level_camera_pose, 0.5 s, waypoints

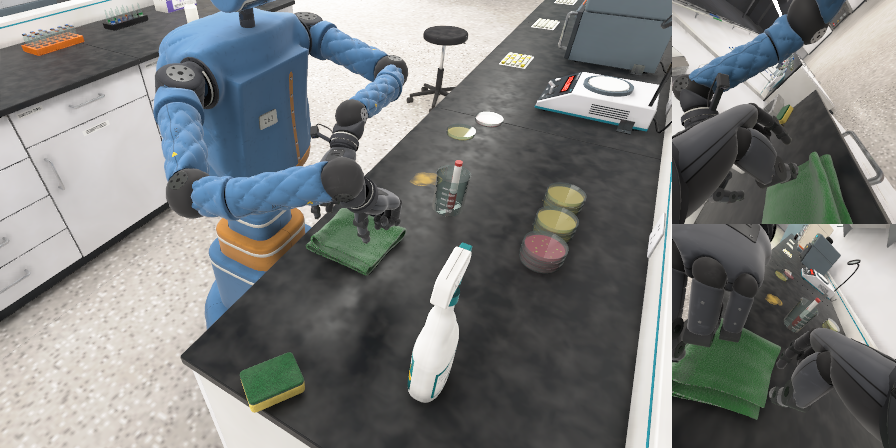R 69 597 691, 2 100 2, 71 -3 71, 17, tips 17 23 124, 26 69 125, 6 44 75, -13 41 66. L -33 592 759, -4 93 -36, 35 35 87, 17, tips 17 -23 124, 26 -69 125, 6 -44 75, -13 -40 67. Camera 693, -1 64 77, 100 2 0
R517649423502600502571497571017t500500500i500500500m500500500r500500500 L492648440496593464535535587017t500500500i500500500m500500500r500500500

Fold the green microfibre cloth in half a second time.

R519665427501600502571497571017m500499499r500501499 Li500499499
